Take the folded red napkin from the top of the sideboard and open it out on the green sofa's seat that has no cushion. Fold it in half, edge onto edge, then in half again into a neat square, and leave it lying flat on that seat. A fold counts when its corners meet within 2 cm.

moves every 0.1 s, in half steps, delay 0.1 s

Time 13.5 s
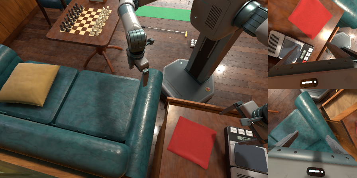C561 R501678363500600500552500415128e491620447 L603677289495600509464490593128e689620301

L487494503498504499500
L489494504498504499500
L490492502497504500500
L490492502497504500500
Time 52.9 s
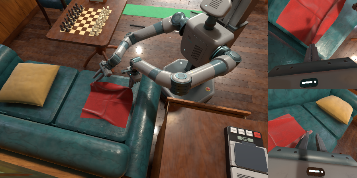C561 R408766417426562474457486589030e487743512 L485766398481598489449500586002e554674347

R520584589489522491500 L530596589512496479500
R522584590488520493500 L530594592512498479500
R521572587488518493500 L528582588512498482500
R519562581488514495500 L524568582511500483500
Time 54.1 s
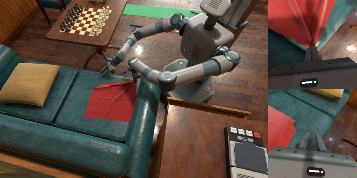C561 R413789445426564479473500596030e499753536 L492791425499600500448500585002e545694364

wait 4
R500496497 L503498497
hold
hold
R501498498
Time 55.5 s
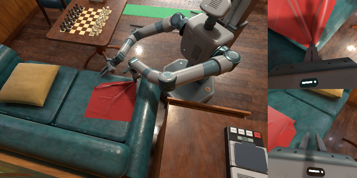C561 R412787443428567483477500597027e497753531 L493791425500600500448500585002e545694363

R492456460503534474500
R493454455504538473500e451456377
R494466451503540474500e453444378
R495476447502540476500e457438382
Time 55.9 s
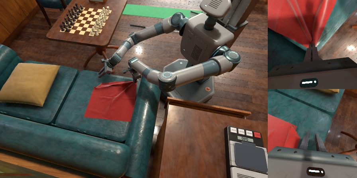C561 R411782437435576495493501600027e490747513 L493791425500600500448500585002e545694363

R496490445498542477497e466442384
R497498443497542479500e474444383
R497502441495544481500e483444385
R498502439496544483500e488442379
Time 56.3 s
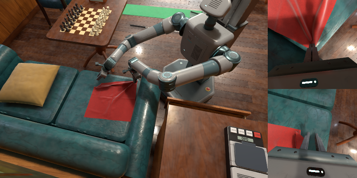C561 R410781429446584508516501599024e485738495 L493791425500600500448500585002e545694363

R498502439496544483500e495438377
R500502440496542483500e501436376
R501500449496536486500e506440389
R502500460496528489500e510452410
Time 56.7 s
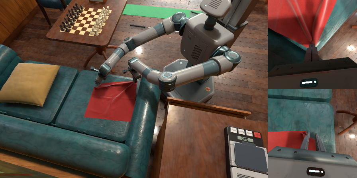C561 R409782419457589518539501592024e484728476 L493791425500600500448500585002e545694363

R502498476
hold
hold
hold
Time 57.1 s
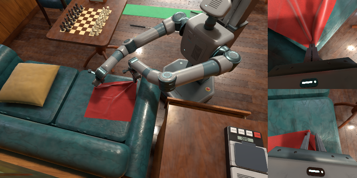C561 R409782415463591520548500588024e485725470 L493791425500600500448500585002e545694364

R503496500500500500500
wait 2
R503512500e501498496
R503526500e501500496
R504540501e502506494
R504542501
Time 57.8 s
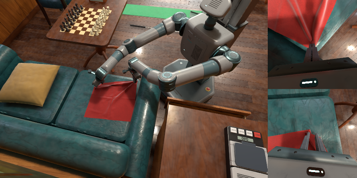C561 R409784415463591520548500588024e485725470 L493791425499600500448500585002e545694364

R504534501
R503524500
R503512500
hold
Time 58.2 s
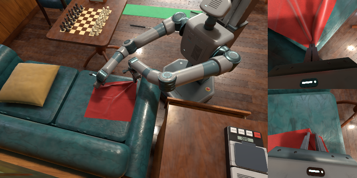C561 R409790415463591520548500588024e485726469 L493791425499600500448500585002e545694364

hold
hold
hold
R503502500500500500490
hold
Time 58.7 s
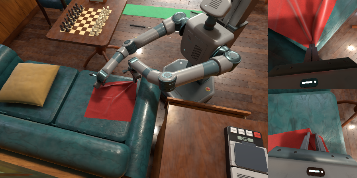C561 R409790415463591520548500588014e485727470 L493791425499600500448500585002e545694364

hold
hold
R502502501500500500493
hold
R502502501500500500495
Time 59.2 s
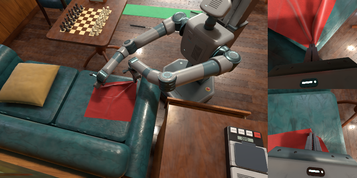C561 R409790415462590520548500588005e485727470 L493791425499600500448500585002e545694364

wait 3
R503500500
R503492500
R504480501
R502458501
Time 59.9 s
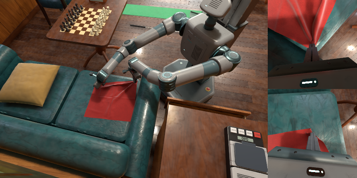C561 R410789415463591520548500588000e485726470 L493791425500600500448500585002e545694364

R502440501
R503446500
hold
R503486500
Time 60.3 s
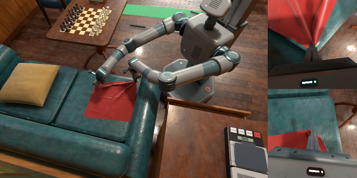C561 R410782415463591520548500588000e484723471 L493791425499600500448500585002e545694364

hold
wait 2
R503512500
R502528501
R503542503
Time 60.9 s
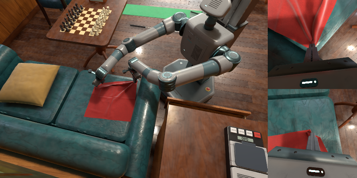C561 R410783415463591520548500588000e484724471 L493791425499600500448500585002e545694364

R501544506
R502534520
R499522536500498500500
R497510554500492500500
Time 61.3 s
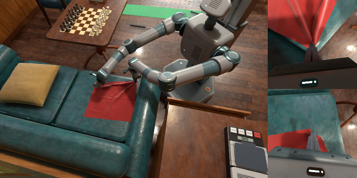C561 R410790416463591520548500588000e485727473 L493791425500600500448500585002e545694363

R498502566500484500500
R497502576500478500500
R496502580500474500500
R496502577501478498500
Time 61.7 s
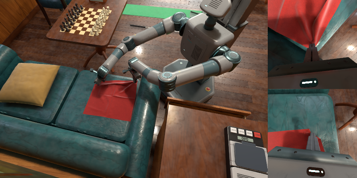C561 R409790428460590516539501592000e482729488 L493791425499600500448500585002e545694363

R498502571501484498500
R500502560
R499502546
R500502528
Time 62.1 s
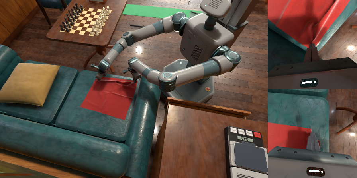C561 R408790437459590514533500595000e481730500 L493791425499600500448500585002e545694363

R501502514
hold
hold
hold
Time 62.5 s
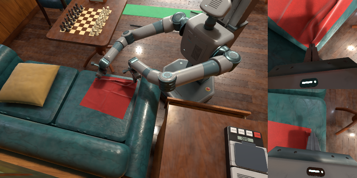C561 R408790439460591513532500595000e482730502 L493791425499600500448500585002e545694363

hold
R500488500
R500476500500498500510
R500466497501488498507
R503462497501478498500
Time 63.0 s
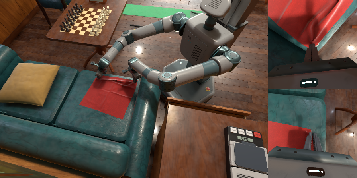C561 R408788439460591513530500595004e481729502 L493791425500600500448500585002e545694363

R505468497501466496507
R505478497501456496513
R507484498501450493500
R507488498501448493507
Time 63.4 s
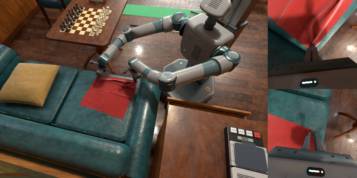C561 R408784439460592505510499599017e481727507 L493791425500600500448500585002e545694363

R508488499501448493500
R510488498501448493506
R510488498502448494500
R510488498502448494506
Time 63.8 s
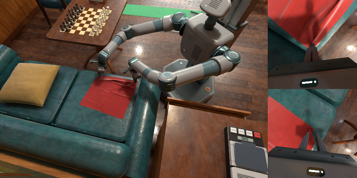C561 R410783439464593495482498598030e481725513 L493791425500600500448500585002e545694363

R510490498499448494500
R510490500499450494507
R510490500499448494500
R511490499502450494503
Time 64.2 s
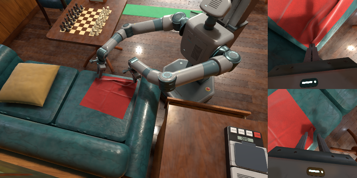C561 R411782439469594486455499589043e481724517 L493791425500600500448500585002e545694363

R510488500502456494500
R508490499501466496500
R506492499500478497500
hold
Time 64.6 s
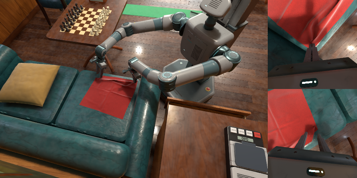C561 R412781439475595481437499578046e481722519 L493791425500600500448500585002e545694363

R503496500
hold
hold
R507508501500500500496
R512522502500500500490
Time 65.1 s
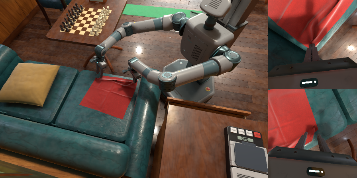C561 R412781439476595480436500577046e481722519 L493791425500600500448500585002e545694363

R519538502
R520546504
R516544503
R512534502
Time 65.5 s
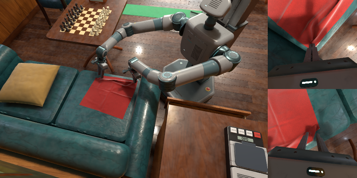C561 R415787439476595480436500576036e482726521 L493791425500600500448500585002e545694363

R507524501
R503516500
hold
hold
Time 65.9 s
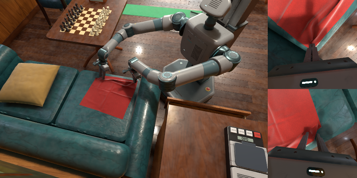C561 R415791439476595480436500576036e482727521 L493791425499600500448500585002e545694363

hold
hold
R503504500500500500486
hold
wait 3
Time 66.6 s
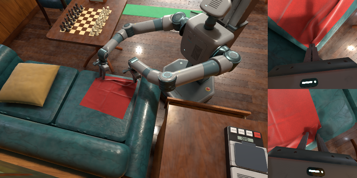C561 R416791439476595479435501576022e482727521 L493791425499600500448500585002e545694363

R500504503502500501497
hold
hold
R500504503503500500490
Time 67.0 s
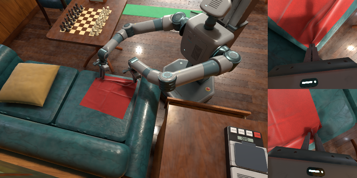C561 R416791439476595479435501576010e482728521 L492791425499600500448500585002e545694363

hold
R500504503502500501497
hold
R499504504502502501495
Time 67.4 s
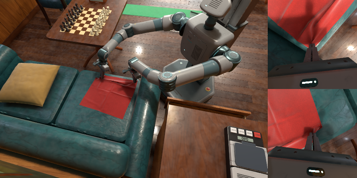C561 R416791439476595479435501576004e482727521 L492791425499600500448499585002e545694363

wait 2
R497504503502500501500
R497502503
R497490503
R499474504
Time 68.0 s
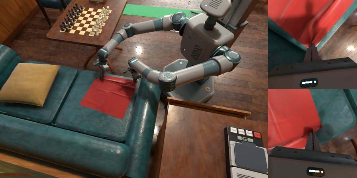C561 R416791439477595480435501576002e482727521 L492791425499600500448499585002e545694363

R497446503
R499424502 L504498498
R499432502
hold
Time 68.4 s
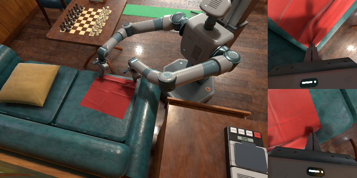C561 R416784439477595480435500576002e481724521 L492791425499600500448499585002e545694363

hold
hold
hold
hold
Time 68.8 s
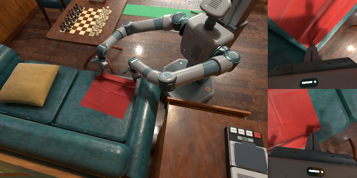C561 R416781439477595480435500576002e481723521 L492791425499600500448499585002e545694363

hold
R498486493498502506500 L503484490497500500500
R500476484495502509500 L501466477495500503500e505470491
R500460472491504514500 L495438459492500509500e512448476
R500446459488506518500 L490416443491500514500e518432466
R494432441485504524500 L486404426489500517500e527424455
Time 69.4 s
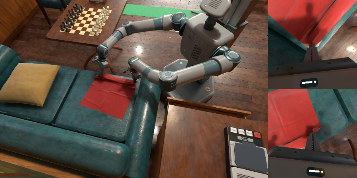C561 R416778436473594478436500577002e481722522 L491785421496600498448500586002e546688360

R490422424486500527500 L482398412489500517500e534420450
R484416409486496530500 L479398403489502517500
R480410398486494533500 L477398396489502517500
R478406394486494535500 L475398392489504517500
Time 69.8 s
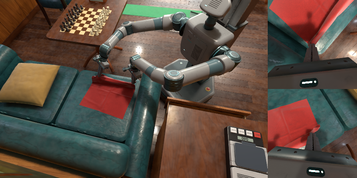C561 R414764423458586470437496577002e480721518 L488768406485599491449500586002e552675351

R478406391486494535500 L475398389489504517500
R477404393486494535500 L475398389489504517500e554440444
R477404393486492535500 L477398390490502518500
R480404393486492535500 L477398390489502520500
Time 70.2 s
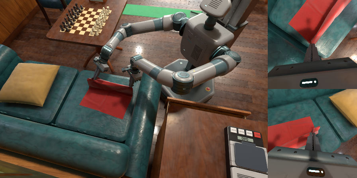C561 R410750406445574462435490575002e478718508 L483752388476596486451500587002e561665342

R480402393486492535500 L477398390489504520500
R480402393490492534500 L477398390489504517500
R477400393493492533500 L477398390491502514500e553464458
R477400393496492533500 L477398390491502514500e550466464
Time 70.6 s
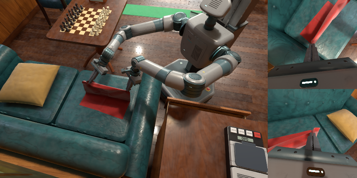C561 R407737391435563456434483573002e478715496 L480738373467593483453500588002e570658334

R476398394497492532500 L477400390493502512500e548470467
R477398396497492532500 L477398390493502512500e547474468
R477396396499492530500 L478400391493502512500e541478472
R478400394499492530500 L478398391493502512500e539480475
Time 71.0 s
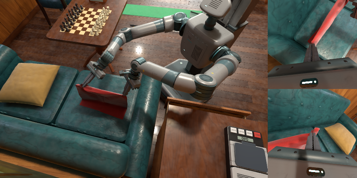C561 R403721374428551452434474571002e479708482 L475723356461590480454500589002e578653329

R478398394500492531500 L478400391493502512500e533486478
R477402398499492530500 L478402394493502512500e530488483
R479406405499492530500 L479406400493500512500e523490488
R481416417498492527500 L482416412494500511500e516492493
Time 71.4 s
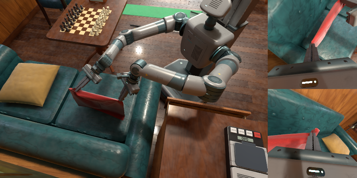C561 R399706357424539449436464568002e482700466 L472707339455586478456500590002e583650325

R483428429499494523500 L484426425495500509500e511494496
R488444446500494518500 L489442441495500506500
R491458461500496516500 L493456455496498505500
R494474479
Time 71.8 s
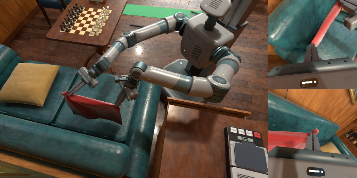C561 R397695345422530445438456565002e486695456 L469696327451584476456500590002e585649325

L499486489
hold
hold
hold
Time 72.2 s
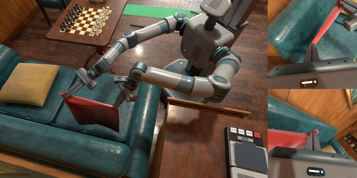C561 R396693343421527445439454564002e487694454 L468694325450583475456500590002e585649325

hold
hold
hold
hold
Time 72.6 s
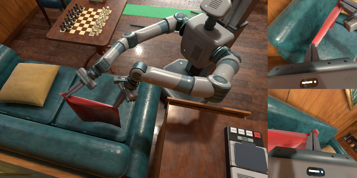C561 R396693343421527445439454564002e487694454 L468694325450583475456500590002e585649325

hold
hold
hold
hold
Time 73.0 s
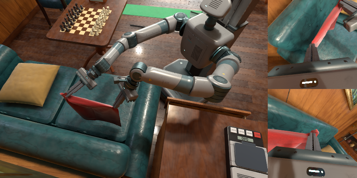C561 R396693343421527445439454564002e487694454 L468694325450583475456500590002e585649325

L503500503500500500500
hold
hold
hold
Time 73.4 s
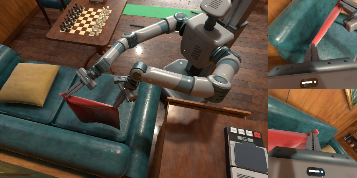C561 R396693343421527445439454564002e487694454 L468694325450583475456500590002e585649325

hold
hold
hold
hold
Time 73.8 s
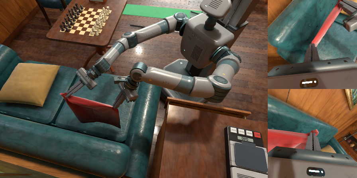C561 R396693343421527445439454564002e487694454 L468694325449583475456500590002e585649325

hold
hold
hold
hold
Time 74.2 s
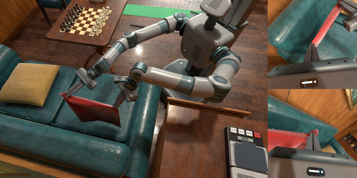C561 R396693343421527445439454564002e487694454 L468694325449583475456500590002e585649325

hold
hold
R502512517500502497500 L507510514
R506526531499502494500 L510524529500498497500
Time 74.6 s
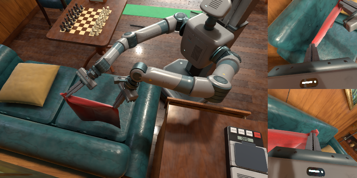C561 R396693343421527445439454564002e487694454 L468694325449583475456500590002e585649325

R512546551500504490500 L515544548501498496500
R517562568500506487500 L518562566502500494500
R520576579500508482500 L521576582504500493500e483514504
R523584589499508479500 L523584592505500491500e477514509
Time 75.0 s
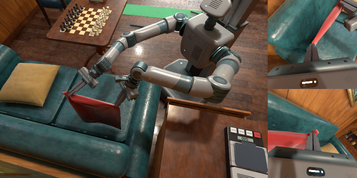C561 R399701351422532446438458566002e483700464 L470702333451584476456500590002e585650324

R522592596502508476500 L524590597506498489500e469516516
R523596602500508474500 L525594601505498488500e463522519
R523600602502508473500 L527598603506498487500e459528521
R523600602502508473500 L527598603506498487500e457528524
